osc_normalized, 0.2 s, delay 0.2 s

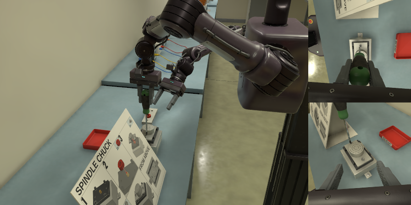R 443 -99 165, 37 70 -61, 88 -47 0, 70. L 480 43 250, 0 0 -100, 99 -13 0, 31. Base. Camera 240 1005 741, 19 -87 -45, -98 -21 0

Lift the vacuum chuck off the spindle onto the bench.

[0.000, 0.000, 0.000, 0.000, 0.000, 0.000, -0.27, 0.005, -0.002, 0.002, -0.011, 0.001, -0.703, 1.00, 0.000, 0.000, 0.000]
